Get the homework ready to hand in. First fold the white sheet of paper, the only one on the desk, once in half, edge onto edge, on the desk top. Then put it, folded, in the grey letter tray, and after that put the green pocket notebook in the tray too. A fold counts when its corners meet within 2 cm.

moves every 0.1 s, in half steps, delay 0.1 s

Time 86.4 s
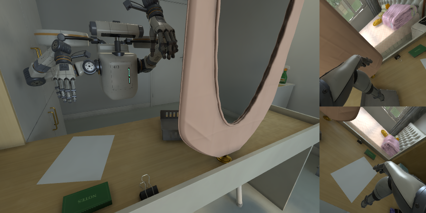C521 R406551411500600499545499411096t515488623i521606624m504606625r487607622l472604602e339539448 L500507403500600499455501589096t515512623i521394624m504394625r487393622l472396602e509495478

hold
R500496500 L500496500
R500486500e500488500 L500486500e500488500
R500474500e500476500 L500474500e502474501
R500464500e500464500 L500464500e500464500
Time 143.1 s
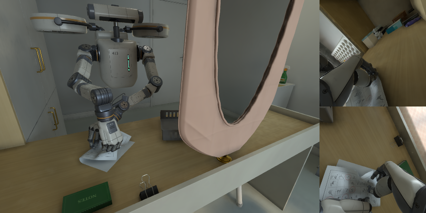C521 R451597382460585533566552446010t515529624i515565625m506543574r490541566l479539560e408542426 L430603391478590463545543578000t516455623i525450625m506452625r490457556l478458551e495553477

R495524489
R496518485498500499500
R494512479498500496500
R494508477496500495500 Li498506498m499504498
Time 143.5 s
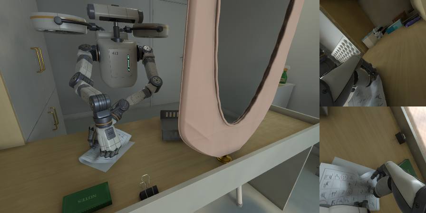C521 R449602379460586532567551446010t515529624i515565625m506543574r490541566l479539560e410541426 L430603391478590463545543578000t516455623i525450625m506452625r490457556l478458551e495553477

R495506475496500495500 Lt500500501i499505498m500501499r500499499
R495506475 Lt500497499i498506498m500503498r500500501l501501501
R495504475495500497500 Lt500493497i497508497m500505497
R497504476495500497500 Lt500492497l501500500
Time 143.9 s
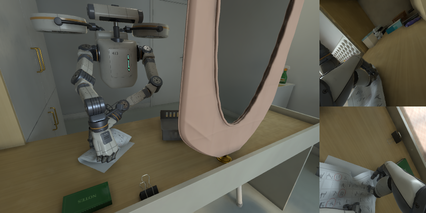C521 R448603374463588531568548445010t515529624i515565625m506543574r490541566l479539560e413538425 L430603391478590463545543578000t516456623i525450626m506451625r490457556l478459551e495553477

R493502478496500495500 Lr500500499
R497500486 Ll500499499
hold
hold
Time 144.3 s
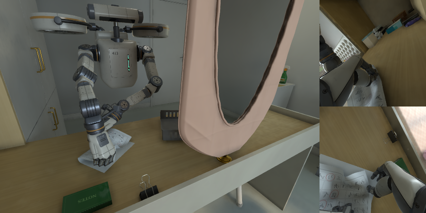C521 R447604370465589529570545444010t515529624i515565625m506543574r490541566l479539560e416534425 L430603391478590463545543578000t516456623i525451625m506452625r490457556l478458551e495553477

hold
hold
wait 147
R496486495t500505500i500497500
R495474489
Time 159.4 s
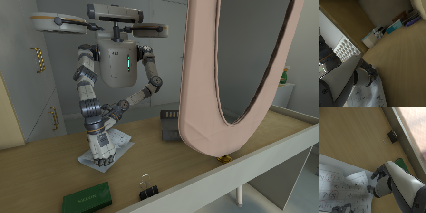C521 R448604370465589529570545444010t515529624i515565625m506543574r490541566l479539560e416534425 L430603391478590463545543578000t516456623i525451625m506452625r490457556l478458551e495553477

R488472492498498496500t500505500i500496500
R480474501494496494500t500504500i500496500
R470478506493496493500t499504500i500496500
R467484514492494487500t500504500i501496500
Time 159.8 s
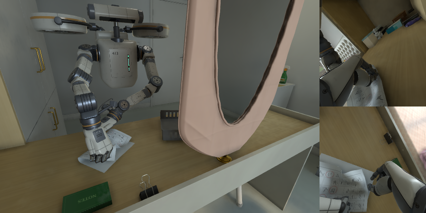C521 R445598368467591526571542444002t515535624i516561625m506543574r490541566l479539560e408537424 L430603391478590463545543578000t516456623i525451625m506452625r490457556l478458551e495553477

R460496524489490483500t500504500i501496500
R451502530489488481500t500505500i500496500
R445502533487488477500t500505500i500496500
R441502538486486474500i500496500
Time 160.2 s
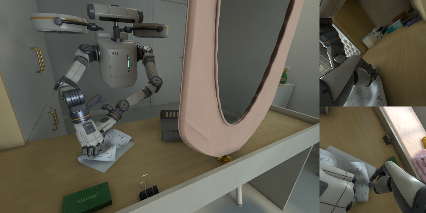C521 R438596372475595517578531445000t515539624i516556625m506543574r490541566l479539560e387548429 L430603391478590463546543578000t516456623i525451625m506452625r490457556l478458551e495553477

R446508534488488478500t500501500e406512548
R459516526491490482500t500506498i501495498m500500499r500500499l500500499
R477522513495494489500i501495498m500500497r500500497l500500497
R489526505 L500498500
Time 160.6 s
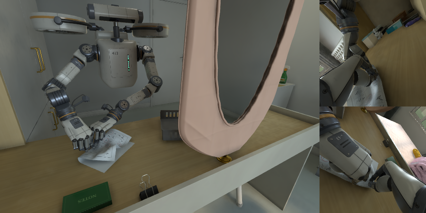C521 R426598378490599505586511451000t515541625i516554626m506543574r490541566l479539560e367551439 L430603391478590463546543578000t516456623i525451625m506452625r490457556l478458551e495553477

R496528502m500500497r500500497l500500498 L501492503
R499528502m500500497r500500497l500500498 L503482507
R499518502t501507498i501494498r500501498 L503474509
Rt501511496i502490496m500500497r500501498l500501498 L504470515
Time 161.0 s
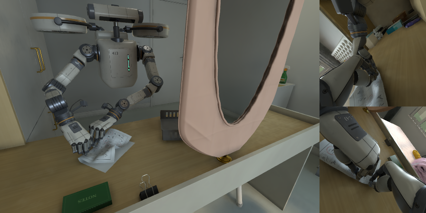C521 R424603380493600504588508452000t515543624i516554625m506543571r490540563l479540557e366553441 L430602392478590463546543578000t516456623i525451625m506452625r490457556l478458551e496553477

R500500500t501512496i502488496m500500497r500501497l500501498 L508474527e533496512
Rm500500497l501501498 L512480539t500501501i499500500m500499500r500500501l500501501e539502521
Rm500500497r500501497l500501498 L516486549t500501500i499499500m499499500r500501503l501502503
Rm500500497l500501498 L516492549t500501500m499499500r500502505l501502504
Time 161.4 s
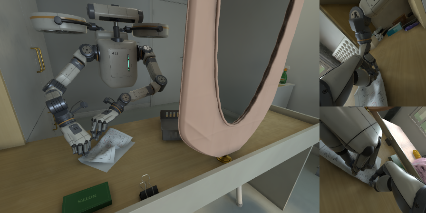C521 R424605380493600504588508452000t514543624i517553626m506544567r490542559l479541554e366553441 L432595398478590462545543578000t516456623i525451625m506451625r490457556l478458551e503552480

Rm500501498r499501498 L511496531r500502505l501501504
Rm500501498l500500499 L503500509t500499499r500501503
Rm500501499l500500499 Lr499500500l500500501
Rr500501499
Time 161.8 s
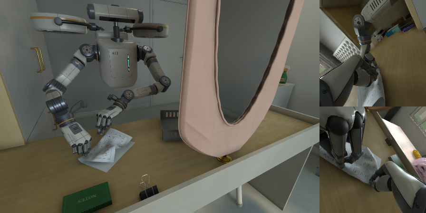C521 R424605380493600504588508452000t514543624i517553626m506544564r490543557l478542552e366553441 L434594405478590462545543578000t515458623i524451625m505451625r490459562l479460556e508554485

Lr500499499l500500499
hold
Lt500499500
L502510501i501499500
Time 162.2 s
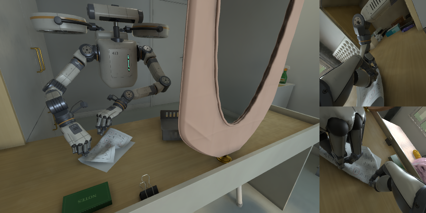C521 R424605380493600504587508452000t514543624i517553626m506545563r490543556l478542551e366553441 L434594405478590463545543578000t515458623i524451625m505451625r490459561l478460555e508554485

L502520501t500500499
L503524499
L503526499
L504528501t500497499i500503499m500502499
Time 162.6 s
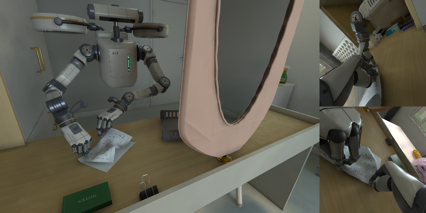C521 R424605380493600504587508452000t514543624i517553626m506545563r490543556l478542551e366553441 L434598405478590463545543578000t515458622i524452625m505451625r490459561l478460555e507556486

L504526501t501492498i499505498m500504498r500500499l500499499
R500506500 L503524499t501491498i498505498m500505498r500499497l500499498
R503512499 L503526499
R503514499 L501526498t501492498r500499497l500499498
